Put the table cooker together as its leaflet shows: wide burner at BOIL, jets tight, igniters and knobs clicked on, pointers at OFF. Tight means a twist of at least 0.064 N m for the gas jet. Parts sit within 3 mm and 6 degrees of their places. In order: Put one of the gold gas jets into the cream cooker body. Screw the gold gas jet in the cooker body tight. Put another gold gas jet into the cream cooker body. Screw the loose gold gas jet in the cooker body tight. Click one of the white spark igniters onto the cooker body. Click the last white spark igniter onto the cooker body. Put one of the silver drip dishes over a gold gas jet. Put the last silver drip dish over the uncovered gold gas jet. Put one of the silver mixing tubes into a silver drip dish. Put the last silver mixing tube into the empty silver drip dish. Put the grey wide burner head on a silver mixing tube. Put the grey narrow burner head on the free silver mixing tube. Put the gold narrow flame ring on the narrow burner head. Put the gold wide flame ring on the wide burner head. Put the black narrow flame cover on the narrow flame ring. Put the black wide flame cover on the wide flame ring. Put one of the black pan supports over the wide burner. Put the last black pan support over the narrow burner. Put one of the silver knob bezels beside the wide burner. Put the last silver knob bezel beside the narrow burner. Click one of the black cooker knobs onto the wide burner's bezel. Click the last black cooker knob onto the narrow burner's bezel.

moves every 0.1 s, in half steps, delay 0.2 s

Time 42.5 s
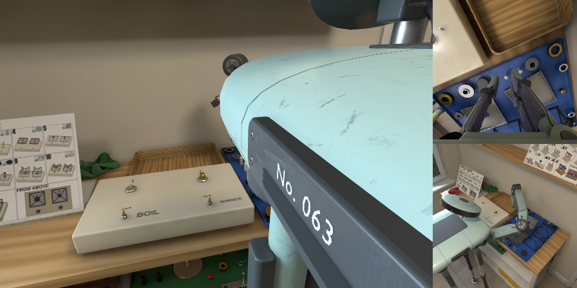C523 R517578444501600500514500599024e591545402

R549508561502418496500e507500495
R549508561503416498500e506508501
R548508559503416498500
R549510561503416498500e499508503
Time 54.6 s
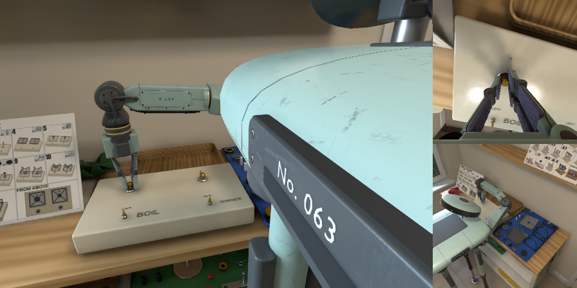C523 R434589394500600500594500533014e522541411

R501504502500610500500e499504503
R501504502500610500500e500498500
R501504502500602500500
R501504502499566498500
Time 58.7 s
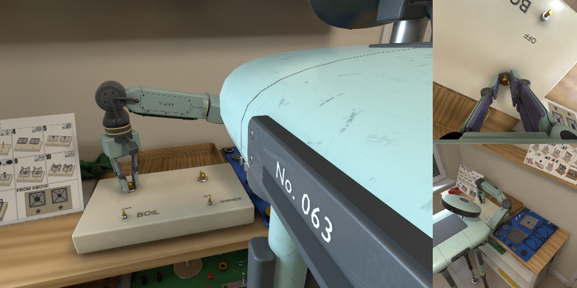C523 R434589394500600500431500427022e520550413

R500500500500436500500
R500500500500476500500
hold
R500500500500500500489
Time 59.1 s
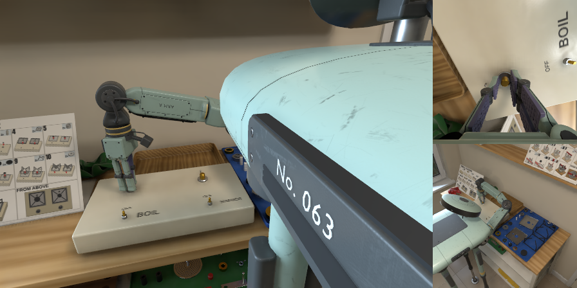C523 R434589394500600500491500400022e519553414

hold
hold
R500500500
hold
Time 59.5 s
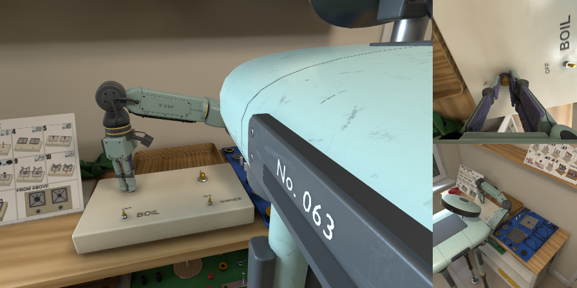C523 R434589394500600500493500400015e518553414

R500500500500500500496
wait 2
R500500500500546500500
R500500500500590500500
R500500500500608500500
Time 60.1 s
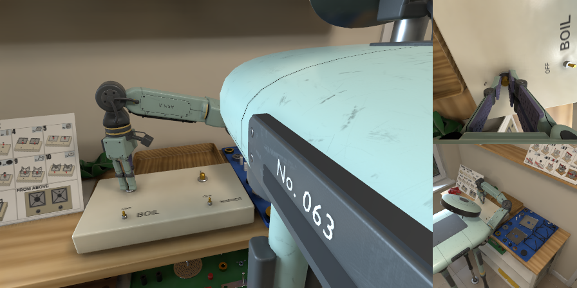C523 R434589394500600500490500400014e519553414

R500500500500608500500
R500500500500610500500
R500500500500608500500
R498500501500608500500
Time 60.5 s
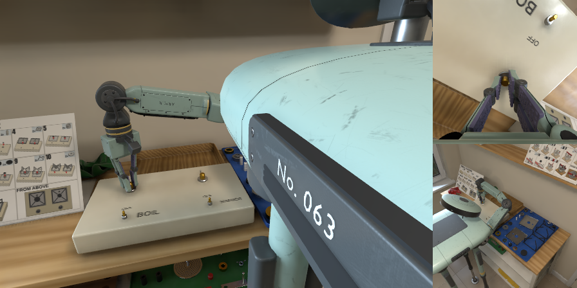C523 R434589394500600500423500437014e520549413

R498500501500608500500
R498500501500608500500
R498500501500610500500e502490496
R498500501500610500500e501496497
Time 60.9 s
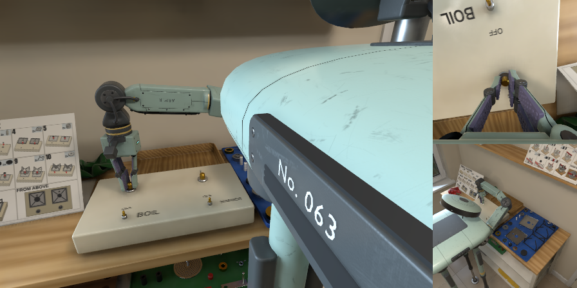C523 R434589394500600500401500510014e522543412

R498500501500610500500e502492496
R498500501500608500500e500500500
R499500503500608500500e500498500
R499500503500608500500e498506501
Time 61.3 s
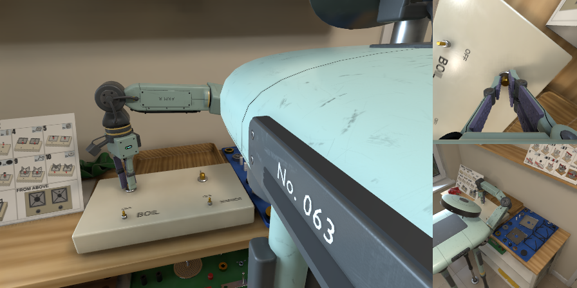C523 R434589394500600500439500579014e522541410

R499500503502610499500e500500500
R499500503502608499500e498502501
R499500503502608499500e501502502
R499500503500610500500e502498499
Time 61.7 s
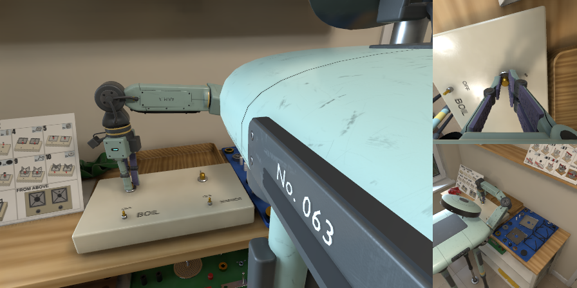C523 R434589394500600499512501599014e522541411

R499500503502612499500e501504502
R501500502502612499500e502496499
R501500502502610499500e502498499
R501500502502608499500e500500500
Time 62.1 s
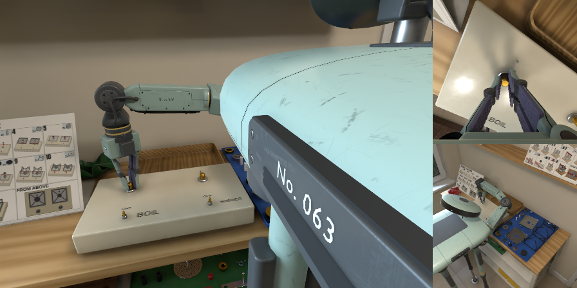C523 R434589394500600500580500560014e522541411

R501500502500610500500e500498500
R501500502500608500500e501504502
R501500502502610499500e501496497
R501500502500610500500e503482491
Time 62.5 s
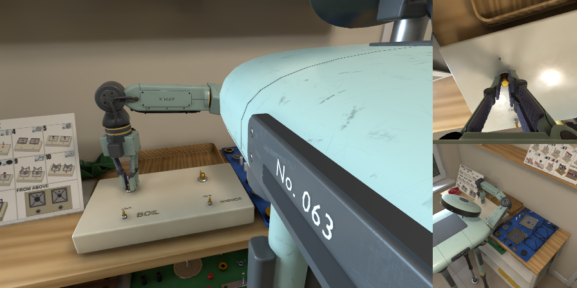C523 R434589394500600500599500485014e522541411

R501500502500604500500e507472488
R501500502500568500500
hold
hold
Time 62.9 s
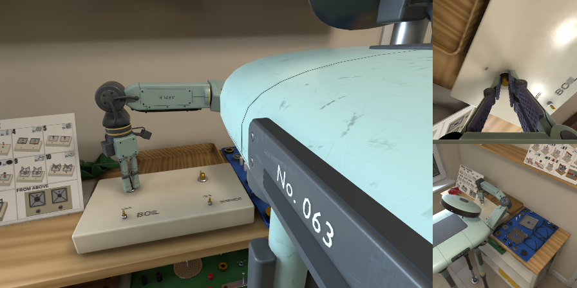C523 R434589394499600500562500422014e523538409

hold
hold
R500498500499500498515
R500498500499500498508
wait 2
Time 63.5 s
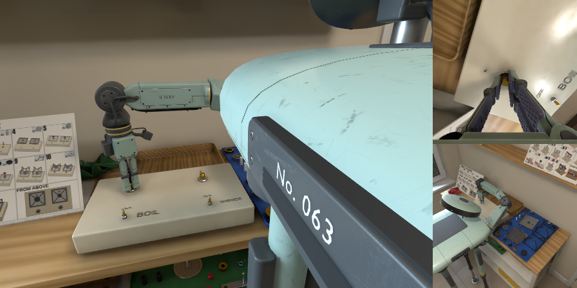C523 R434589394500600500559500419014e523537409

R500500500502492499500
R500500500501456502500
R500500500500416500500
R500500500500394500500
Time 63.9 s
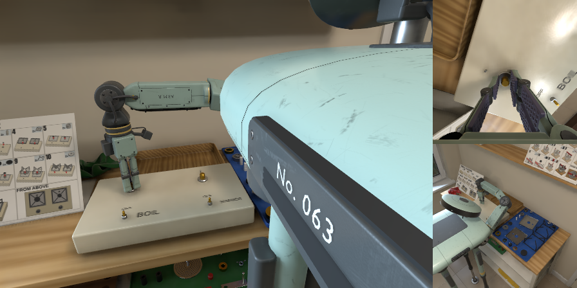C523 R434589394500600500560500420022e523537409

R499500498500390500500
R500500500500392500500
R500502500500392500500
R500502500500392500500e491534511
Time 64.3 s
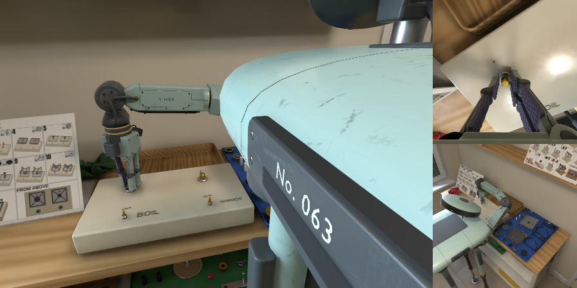C523 R434589394500600500597500477022e522542411

R500500500500392500500
R500500500500390500500
R500500500500390500500e498508501
R502500499500390500500e502496499
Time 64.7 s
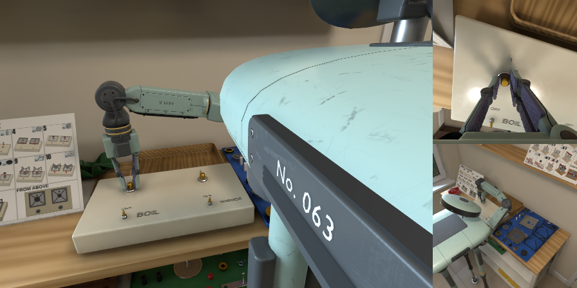C523 R434589394500600500585500553022e520549413

R500500500500392500500
R500500500500392500500e500500500
R500502500500392500500e502494499
R500500500500390500500
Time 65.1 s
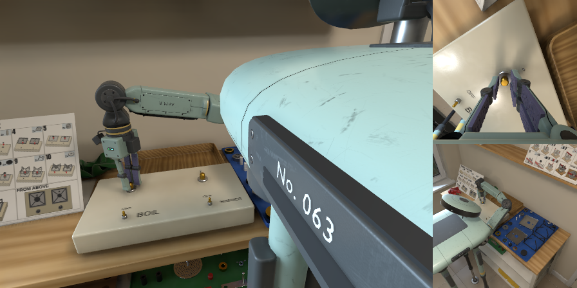C523 R434589394500600500520500598022e519550413

R500500500500392500500e500500500
R500500500500392500500e502494499
R500498500500392500500e500504500
R500500500500392500500e500500500
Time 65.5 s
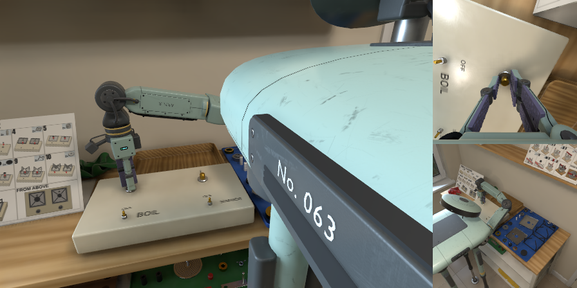C523 R434589394500600500444500583022e519550413

R500502500500388500500e502496499
R500498500500390500500e500502500
R500500500500390500500e500502500
R500500500500390500500e502496499
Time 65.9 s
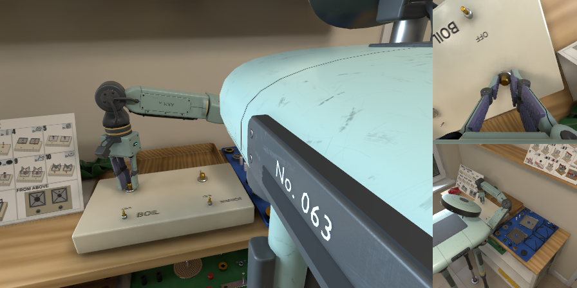C523 R434589394500600500402500519022e520549413

R500500500500390500500e498502501
R500500500500390500500e497510502
R498500501500390500500e500496500
R500500500500392500500e500498500
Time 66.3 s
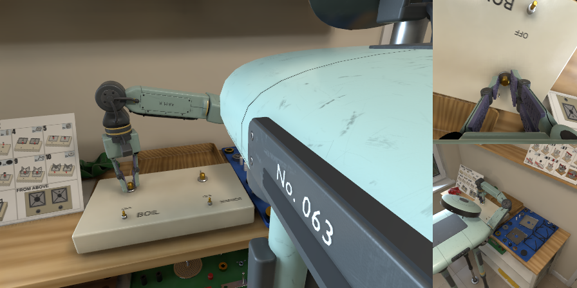C523 R434589394500600500418500442022e520550413

R500498500500398500500
R500502500500434500500
hold
hold
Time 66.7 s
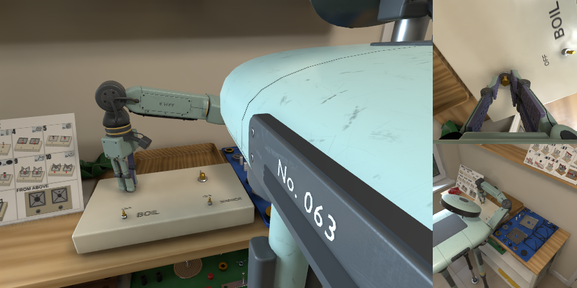C523 R434589394500600500482500402022e519551414

R500500500500500500489
R500500500
hold
hold
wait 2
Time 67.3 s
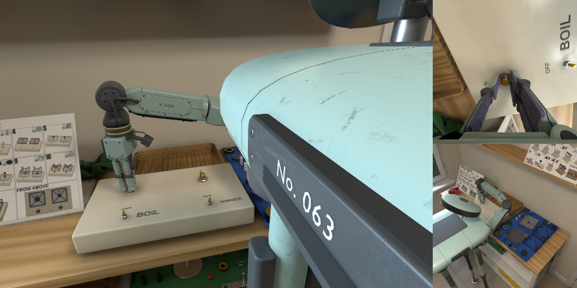C523 R434589394500600500493500400022e519552414

hold
hold
hold
R500500500500500500496
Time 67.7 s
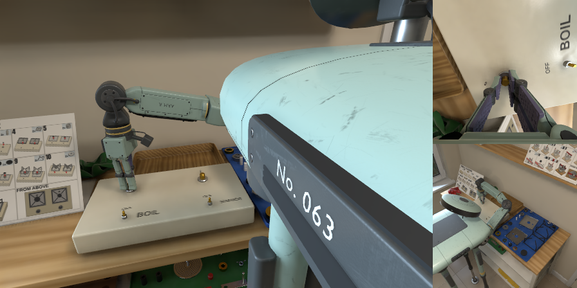C523 R434589394500600500493500400014e519552414

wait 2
R500500500500544500500
R500500500500588500500
R500500500500608500500
R500500500500610500500
R500500500500610500500
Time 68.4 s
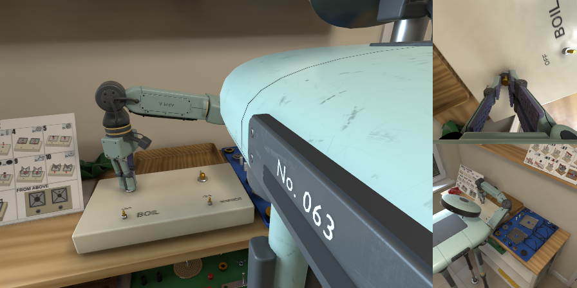C523 R434589394500600500464500407014e520550413

R500500500500608500500
R500500500500610500500
R498500501500610500500
R498500501500610500500e504490495
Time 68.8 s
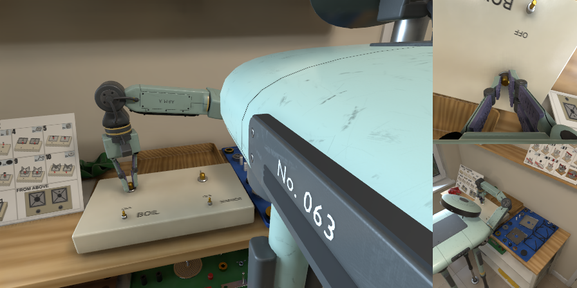C523 R434589394500600500408500461014e521544412

R498500501501608502500e503494498
R498500501501610502500e501502502
R498500501501610502500e501502502
R498500501500610500500e500500500
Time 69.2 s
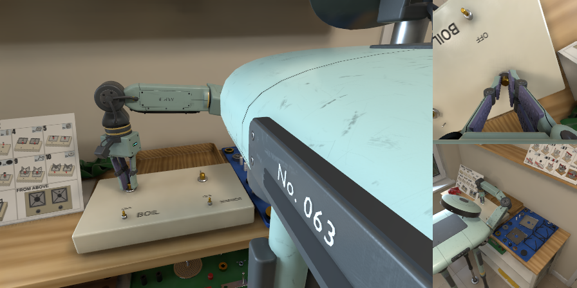C523 R434589394500600500408501539014e522541411

R498500501500608500500e499504503
R498500501501610502500e502496499
R499500503501612502500e502500499
R499500503502610499500e500500500
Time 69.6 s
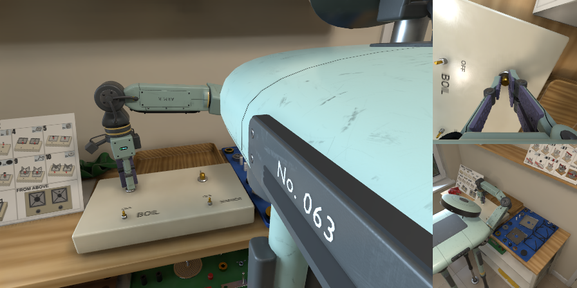C523 R434589394501600499463501593014e522541411

R499500503502610499500e500498500
R499502503502610499500e499502503
R499502503501610502500e502498499
R499502503500610500500e501506502
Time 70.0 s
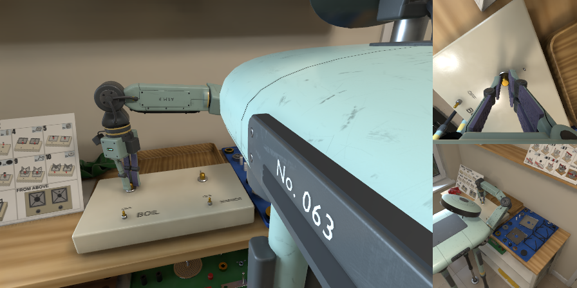C523 R434589394500600500541500591014e522541411

R501502502502608499500e500502500
R501502502502608499500e501494497
R501502502502610499500e500500500
R501502502500608500500e502496499
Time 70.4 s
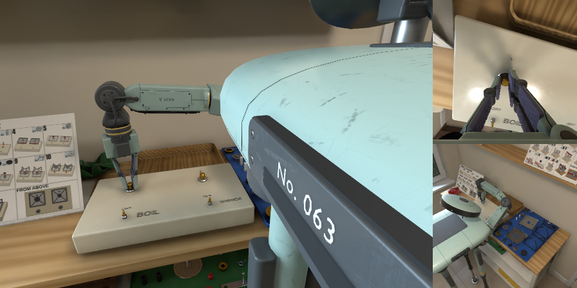C523 R434589394500600500594500534014e522541411

R501500502500608500500e498504501
R501500502500610500500e500500500
R501500502499602498500e501490494
R501500502500566500500
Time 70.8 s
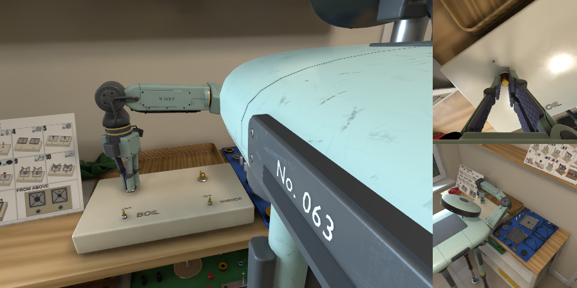C523 R434589394500600500590501456014e522541411

hold
hold
hold
hold
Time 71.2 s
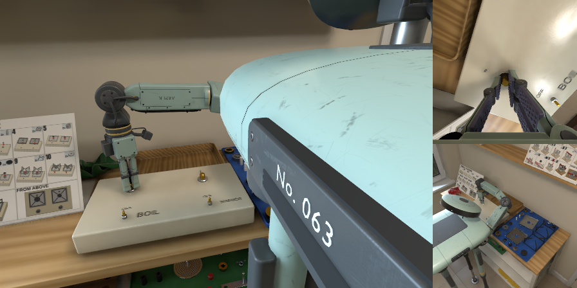C523 R434589394499600500559500419014e523539410

R500498500499500498515
R500498500499500498508
hold
hold
R500500500500492500500
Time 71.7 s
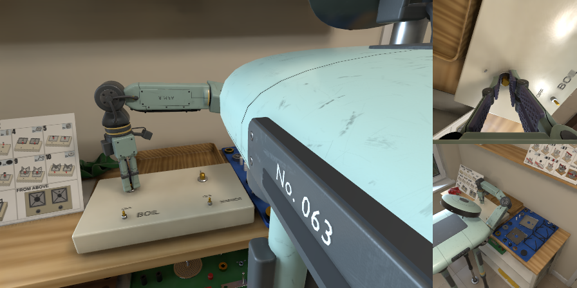C523 R434589394500600500559500419021e522539410

R500500500500456500500
R500500500500416500500
R500500500501394502500
R500502500501388502500
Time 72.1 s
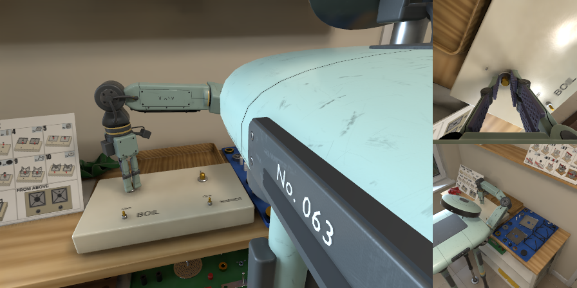C523 R434589394500600500574499433022e522540410

R500500500500392500500
R500500500500392500500e490532510
R500500500500388500500e490532510
R500502500500390500500
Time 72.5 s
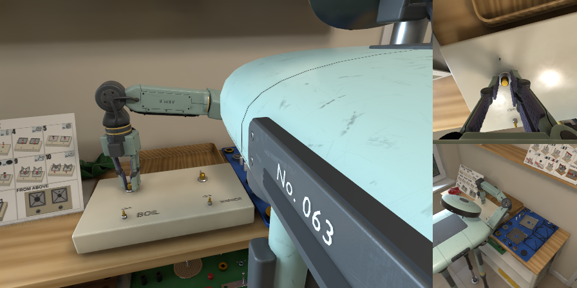C523 R434589394500600500600500507022e521546412

R500500500500388500500e497500499
R500500500500390500500e501496497
R500500500500392500500e497506502
R499502498500388500500e500498500
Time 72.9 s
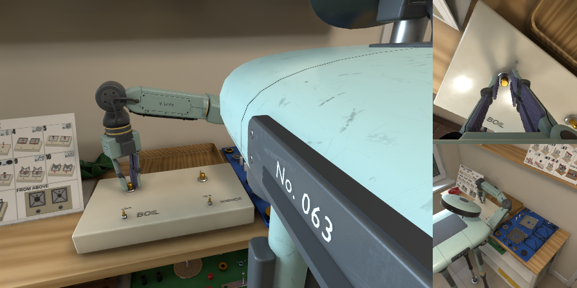C523 R434589394500600500564500576022e520550413

R499500498501392502500e502494499
R500500500501390502500e498506501
R501500502500390500500e502496499
R500500500500392500500e502494499
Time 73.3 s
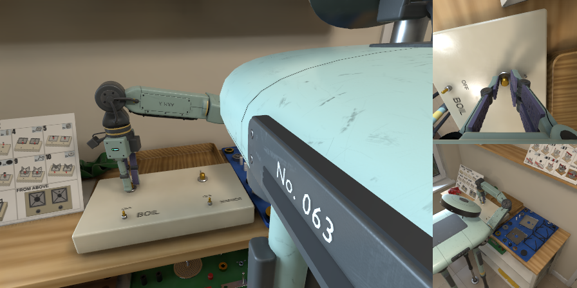C523 R434589394500600500489500599022e520550413

R500498500500392500500
R500500500500390500500e500498500
R500502500500388500500e502496499
R502500499500392500500e498506501
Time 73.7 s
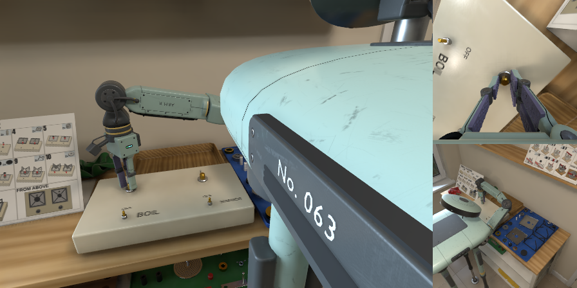C523 R434589394500600500421500561022e519550414

R500500500500388500500e500498500
R498500501500390500500e502494499
R500498500500390500500
R500500500500390500500e502498499
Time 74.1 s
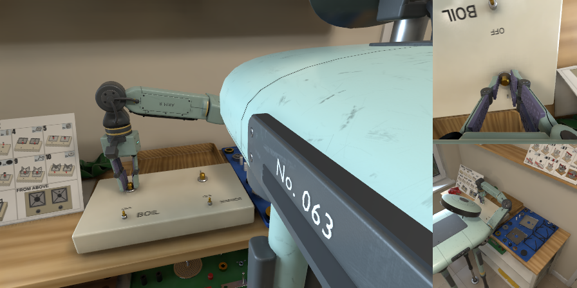C523 R434589394500600500401500486022e520550414

R498502501500392500500e502494499
R500500500500390500500
R502500499500392500500
R500500500500398500500
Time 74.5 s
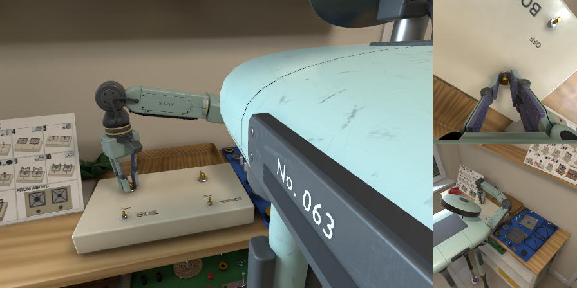C523 R434589394500600500441500419022e520550413

R500498500500434500500
R500500500500476500500
hold
R500500500501500502489
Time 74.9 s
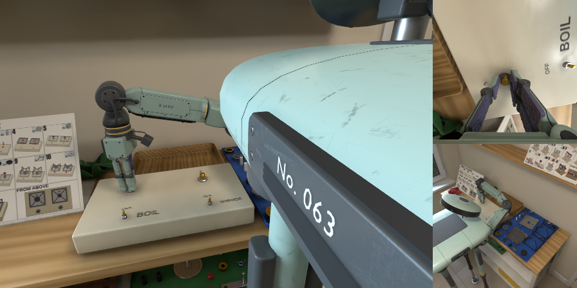C523 R434589394500600500496500400022e518554414

hold
hold
hold
hold
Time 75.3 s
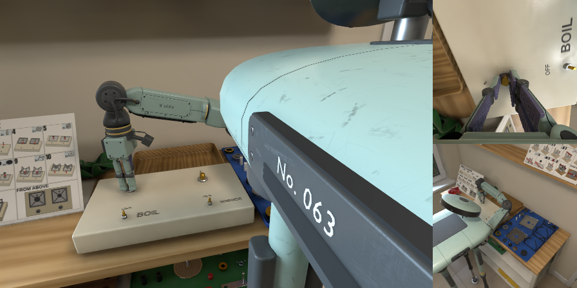C523 R434589394500600500497500400015e519554414

hold
R500500500499500498496
R500500500499508498500
R500500500500544500500
R500500500500582500500
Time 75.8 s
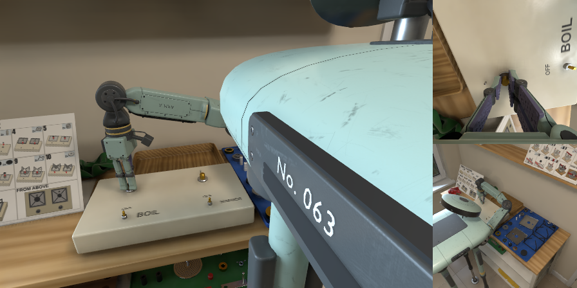C523 R434589394500600500496500400014e518554414

R500500500500602500500
R500500500500608500500
R500500500500608500500
R500500500500608500500
